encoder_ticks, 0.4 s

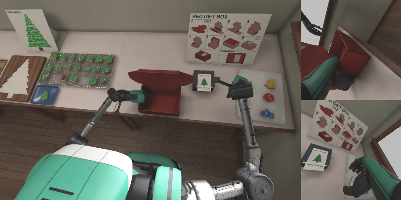R joints 38 70 -13 101 52 -82 38, 533 -471 994, 0 0 -100, 90 -43 0, 54, tips 15 12 125, 21 81 125, 4 81 125, -13 82 122, -27 84 109. L joints 35 20 -34 99 54 -69 -66, 521 6 824, 43 -7 -90, 9 100 -3, 4, tips 15 -40 123, 21 -59 125, 4 -58 125, -12 -57 121, -27 -57 109. Torso joints 237. Base. Camera 149 -210 1764, 36 16 -92, 13 -98 -12
2476,2847,1902,3195,2640,1118,2483,54,15,12,125,21,81,125,4,81,125,-13,82,122,-27,84,109,2446,2271,1657,3171,2659,1261,1295,4,15,-40,123,21,-59,125,4,-58,125,-12,-57,121,-27,-57,109,237,0,0,2048

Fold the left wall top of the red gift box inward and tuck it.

2475,2848,1902,3195,2640,1118,2483,54,15,12,125,21,81,125,4,82,125,-13,82,122,-27,84,109,2453,2259,1650,3160,2652,1266,1298,0,18,-65,111,20,-46,120,4,-51,122,-12,-55,120,-27,-57,109,237,0,0,2048
